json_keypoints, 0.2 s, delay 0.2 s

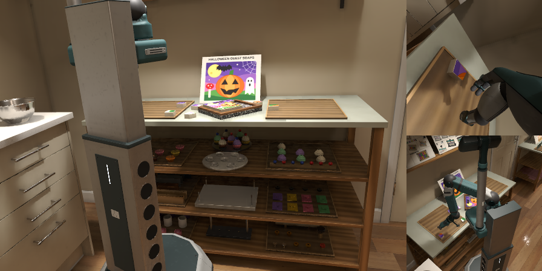R 320 340 76, 46 -7 -88, 3 100 -7, 50, tips 15 14 124, 21 79 125, 4 79 125. Base. Camera -831 -954 402, 77 56 -31, 57 -82 -6
{"arm": {"points": [263.9, 348.8, 181.7, 318.6, 305.2, 78.1, 320.7, 374.7, 73.5], "thumb": [14.7, 14.4, 124.2], "index": [21.4, 79.2, 125.5], "middle": [3.9, 78.9, 125.4]}, "base": [0.0, 0.0, 0.000]}

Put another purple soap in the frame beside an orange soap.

{"arm": {"points": [211.0, 388.9, 169.7, 282.2, 359.5, 71.4, 268.9, 427.4, 65.9], "thumb": [15.6, 14.3, 124.2], "index": [21.4, 79.0, 125.5], "middle": [3.9, 79.1, 125.4]}}
